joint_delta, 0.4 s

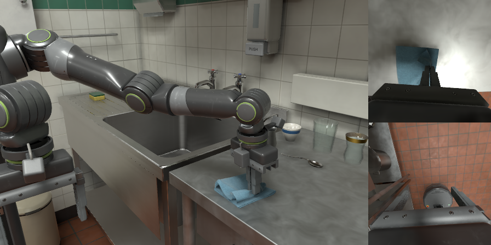R joints 65 -23 54 -3 -115 32, 593 94 992, 0 0 -100, 0 -100 0, 110. L joints 60 38 26 20 -90 62, 659 542 926, 1 10 -100, 99 -12 0, 2. Torso joints 734. Camera 1058 48 1307, -77 55 -32, 59 80 -3

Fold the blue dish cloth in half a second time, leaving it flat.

L499500501500499500526
